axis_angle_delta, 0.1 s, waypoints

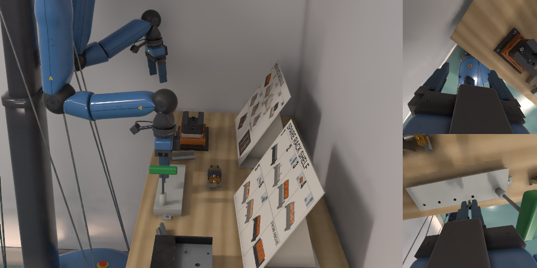R 375 -271 944, 1 -1 -100, 1 -100 1, 12. L 294 333 1051, 11 6 -99, 47 -88 0, 94. Base. Camera 499 -1695 1700, -1 92 -40, 100 3 4

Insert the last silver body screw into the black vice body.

right position: 0.8 6.0 2.0; rotation: -0.04 0.58 -0.82 0.5; gripper: 0.0
left position: 0.1 0.0 0.0; rotation: -0.06 -0.27 -0.96 0.3
base: 0.0 0.0 0.0
